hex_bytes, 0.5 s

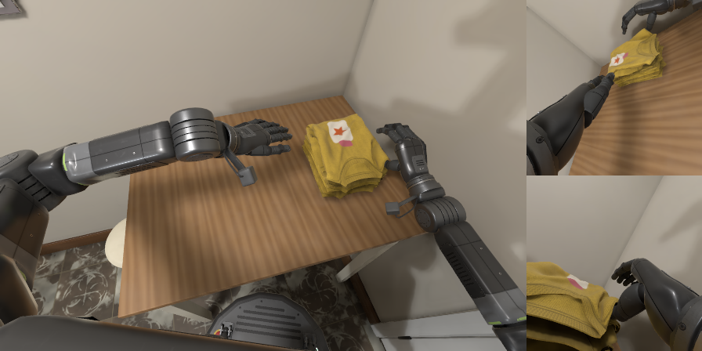R 318 472 437, -24 49 84, -4 -87 49, 57, tips 15 11 124, 21 83 125, 4 83 125, -12 83 122, -27 85 110. L -16 444 354, 4 99 16, -73 13 -67, 30, tips 55 -104 74, 27 -144 97, 5 -153 102, -18 -145 97, -40 -122 85. Base. Camera 583, 0 82 58, 100 1 0

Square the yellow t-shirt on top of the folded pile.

8347F98017F6855815661800800800800800800800800800800800800800800800800800800800800800AFA800800800800800800800800800800800800800800800800800800
